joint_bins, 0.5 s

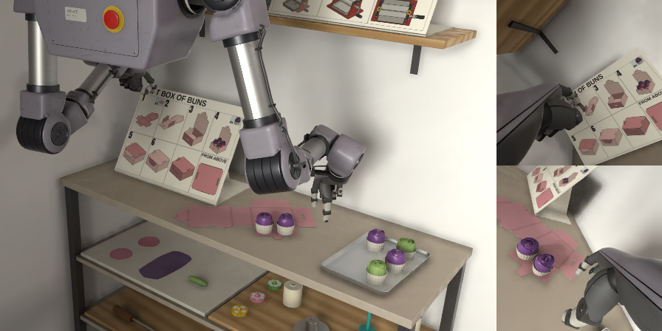R joints -8 19 98 41 -59 -39, 412 -315 84, 0 0 -100, 82 57 0, 44, tips 15 6 124, 24 87 125, 5 44 74, -11 40 66, -27 38 59. L joints -15 -2 134 -1 -67 -2, 417 265 288, 27 0 -96, -96 0 -27, 0, tips 33 -78 95, 26 -110 122, 5 -40 63, -11 -38 58, -27 -36 55. Torso joints 680. Base. Camera -981 -759 764, 84 40 -36, 44 -89 4

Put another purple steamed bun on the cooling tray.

122 79 148 79 112 129 118 128 128 128 128 128 128 128 128 128 128 128 128 128 128 128 128 127 128 128 128 127 0 128 128 128 128 128 128 128 128 128 128 128 128 128 128 128 128 128 128 128
